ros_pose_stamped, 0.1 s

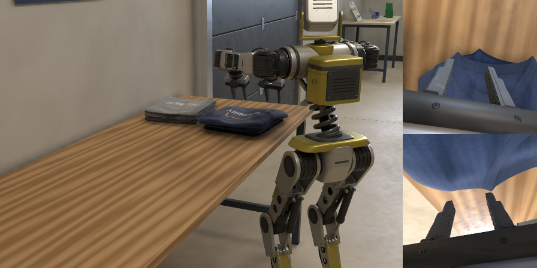R 519 -69 900, 27 -25 -93, 75 66 4, 50. L 643 53 899, 26 -28 -92, -76 -65 -1, 50. Base. Camera -1638 1088 1457, 90 -33 -29, -34 -94 -1
right_pose: {position: {x: 0.5187, y: -0.0691, z: 0.9000}, orientation: {x: 0.408, y: 0.894, z: -0.058, w: 0.176}}
right_gripper: {position: 0.0497}
left_pose: {position: {x: 0.6425, y: 0.0525, z: 0.8995}, orientation: {x: 0.891, y: -0.409, z: 0.182, w: 0.076}}
left_gripper: {position: 0.0496}
base: {forward: 0.0000, left: 0.0000, turn_left: 0.000}

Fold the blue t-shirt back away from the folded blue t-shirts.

right_pose: {position: {x: 0.5206, y: -0.0670, z: 0.8964}, orientation: {x: 0.385, y: 0.903, z: -0.070, w: 0.177}}
left_pose: {position: {x: 0.6445, y: 0.0551, z: 0.8967}, orientation: {x: 0.903, y: -0.383, z: 0.178, w: 0.075}}
base: {forward: 0.0000, left: 0.0001, turn_left: 0.000}
